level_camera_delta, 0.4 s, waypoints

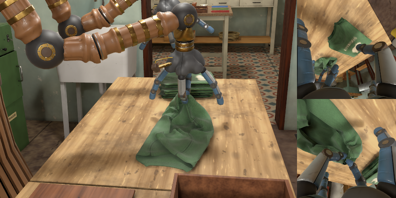R 112 427 1189, 4 98 17, 27 -17 95, 0, tips 0 -13 174, 116 0 177, 0 7 172, -116 0 177. L 102 298 1491, 20 96 -19, 24 14 96, 89, tips 0 54 179, 144 0 159, 0 -54 179, -146 0 158. Camera 500, -1 34 94, 100 3 0

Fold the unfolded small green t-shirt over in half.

R504526514490500501501t500515489i500500500m500478484r500500500 L500500500500500500501t500500500i503500498m500500500r500500500
